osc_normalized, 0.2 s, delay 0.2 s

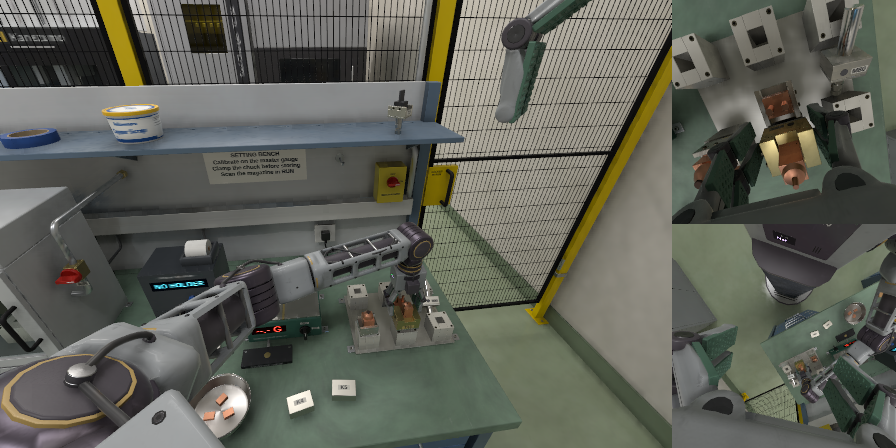R 352 28 711, 0 0 -100, 0 100 0, 112. L 687 266 119, 5 1 -100, 70 -71 3, 69. Camera 101 57 753, 67 52 -52, 61 -79 0

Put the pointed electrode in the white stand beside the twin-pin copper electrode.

[0.000, 0.000, 0.000, 0.000, 0.000, 0.000, -1.00, 0.005, 0.001, -0.034, -0.009, 0.001, 0.007, -0.05]
